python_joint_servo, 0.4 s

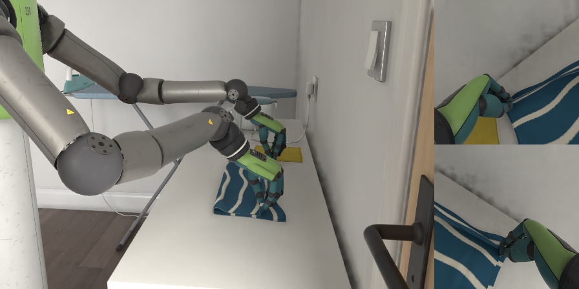R joints 42 36 -59 95 18 -70 73, 609 -180 40, 8 10 -99, 95 -30 5, 0, tips 15 39 126, 22 51 126, 4 50 126, -12 47 121, -28 49 109. L joints 50 15 -43 59 34 -54 9, 725 123 41, 4 -1 -100, -95 31 -4, 0, tips 14 -41 125, 21 -52 126, 3 -50 125, -12 -47 122, -28 -49 109. Camera 320 -1061 442, 19 94 -28, 98 -20 0
right.servo_j([0.737, 0.628, -1.029, 1.655, 0.315, -1.224, 1.282])
right.gripper.move(0.000)
right.move_thumb(0.015, 0.039, 0.126)
right.move_index(0.022, 0.051, 0.126)
right.move_middle(0.004, 0.050, 0.126)
right.move_ring(-0.012, 0.047, 0.121)
right.move_little(-0.028, 0.049, 0.109)
left.servo_j([0.864, 0.266, -0.759, 1.033, 0.592, -0.940, 0.165])
left.gripper.move(0.000)
left.move_thumb(0.014, -0.041, 0.125)
left.move_index(0.021, -0.052, 0.126)
left.move_middle(0.003, -0.050, 0.125)
left.move_ring(-0.012, -0.047, 0.122)
left.move_little(-0.028, -0.049, 0.109)

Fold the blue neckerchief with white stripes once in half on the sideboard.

right.servo_j([0.735, 0.613, -1.029, 1.607, 0.308, -1.192, 1.276])
right.move_thumb(0.016, 0.057, 0.120)
right.move_index(0.021, 0.041, 0.122)
right.move_middle(0.005, 0.045, 0.123)
left.servo_j([0.881, 0.237, -0.761, 0.955, 0.600, -0.900, 0.137])
left.move_thumb(0.017, -0.057, 0.119)
left.move_index(0.020, -0.041, 0.122)
left.move_middle(0.004, -0.046, 0.123)
